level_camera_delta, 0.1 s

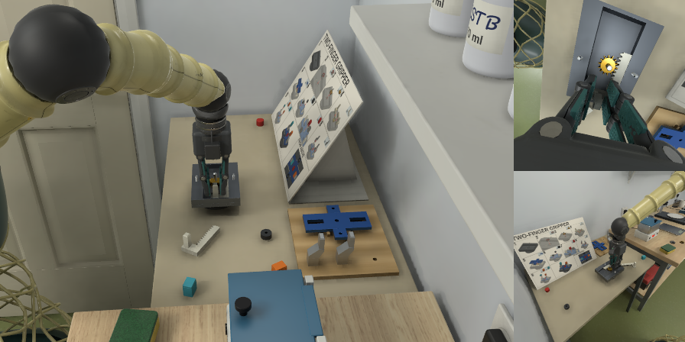R -99 747 1030, 0 100 -1, 100 0 8, 22. Camera 774, 0 57 82, 100 0 0

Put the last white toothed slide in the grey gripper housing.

R500483499500500500500
